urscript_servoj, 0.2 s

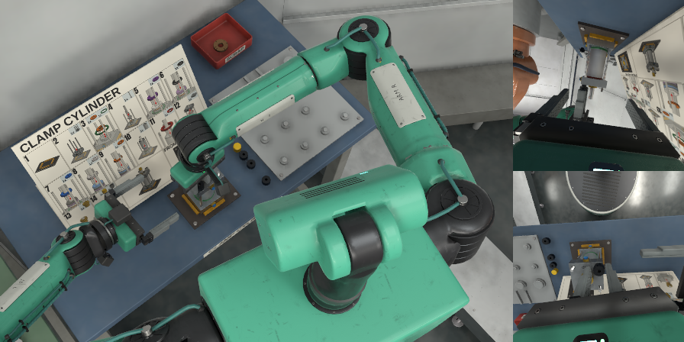R joints 81 15 -99 108 -103 82 -104, 451 36 150, 0 0 -100, -32 95 0, 27. L joints 44 64 -84 114 -5 21 54, 464 134 137, 26 -94 -21, 96 26 0, 110. Torso joints 766. Base. Camera -90 230 1436, 36 -22 -91, -46 -89 4
servoj([1.4077, 0.2591, -1.7212, 1.8851, -1.7893, 1.4344, -1.8176]) # right
rq_move(193) # right
servoj([0.7661, 1.1085, -1.4699, 1.9814, -0.0841, 0.3650, 0.9487]) # left
rq_move(1) # left
set_torso([0.766])
set_base([0.000, 0.000, 0.0000])

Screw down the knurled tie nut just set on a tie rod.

servoj([1.4103, 0.2598, -1.7229, 1.8856, -1.7863, 1.4326, -1.8558]) # right
set_base([0.000, 0.000, 0.0002])
